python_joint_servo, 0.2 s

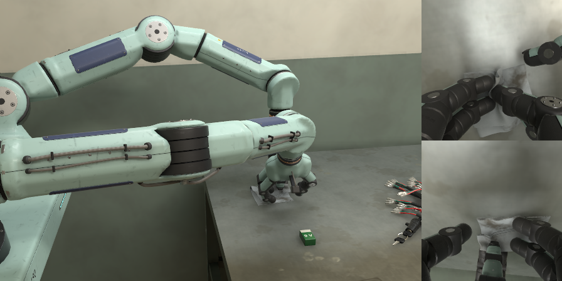R joints -5 91 53 44 -69 58 -154, 750 240 33, 11 58 -81, -99 10 -6, 53, tips 0 -38 177, 15 37 178, -15 37 178. L joints 13 62 10 56 -47 75 67, 750 303 35, -1 -10 -99, -10 -99 10, 0, tips 0 10 175, 15 -7 177, -15 -6 177. Torso joints 494. Camera 424 -954 606, 10 94 -32, 99 -12 -3
right.servo_j([-0.085, 1.587, 0.933, 0.770, -1.206, 1.017, -2.689])
right.gripper.move(0.053)
right.move_thumb(0.000, -0.038, 0.177)
right.move_index(0.015, 0.037, 0.178)
right.move_middle(-0.015, 0.037, 0.178)
left.servo_j([0.228, 1.078, 0.182, 0.984, -0.823, 1.308, 1.170])
left.gripper.move(0.000)
left.move_thumb(0.000, 0.010, 0.175)
left.move_index(0.015, -0.007, 0.177)
left.move_middle(-0.015, -0.006, 0.177)
torso.move(0.494)

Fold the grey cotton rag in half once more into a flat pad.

right.servo_j([-0.084, 1.590, 0.930, 0.773, -1.209, 1.010, -2.687])
right.gripper.move(0.054)
right.move_index(0.015, 0.040, 0.180)
left.servo_j([0.231, 1.065, 0.181, 0.990, -0.821, 1.315, 1.162])
left.move_thumb(0.000, 0.005, 0.173)
left.move_index(0.015, -0.002, 0.175)
left.move_middle(-0.015, -0.001, 0.175)
